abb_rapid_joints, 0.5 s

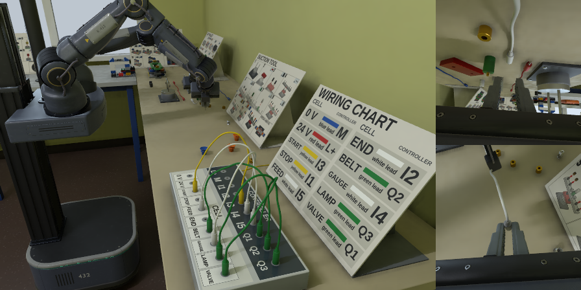R joints -12 57 -33 79 59 59 -123, 589 -124 865, 13 63 -76, 98 -21 0, 11. L joints -3 79 29 59 -90 102 -40, 590 177 838, 0 77 -64, -100 0 0, 21. Torso joints 506. Base. Camera 306 -1377 1267, 24 88 -42, 97 -26 0
T_ROB_R: MoveAbsJ [-12.2,56.6,-33.4,79.5,58.8,59.4,-122.6], vmax, fine, tool0;
T_ROB_R: g_MoveTo 10.6;
T_ROB_L: MoveAbsJ [-2.9,79.3,29.5,58.6,-89.9,102.0,-39.7], vmax, fine, tool0;
T_ROB_L: g_MoveTo 21.3;
Set_torso [505.5];
Set_base [0.0,0.0,0.0];

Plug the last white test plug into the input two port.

T_ROB_R: g_MoveTo 0.0;
T_ROB_L: MoveAbsJ [-2.3,82.7,27.6,57.4,-90.8,99.0,-38.7], vmax, fine, tool0;
